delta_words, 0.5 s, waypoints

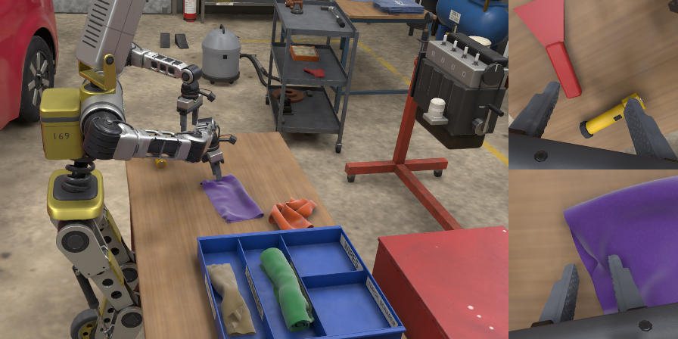R -57 1104 1915, 22 97 10, 40 0 -92, 33. L -176 977 2052, 0 100 0, -45 0 -89, 70. Base. Camera 1130, 4 49 87, 100 -7 0

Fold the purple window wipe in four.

R up 10 near 6 tipaway 0 L right 0 B499500500
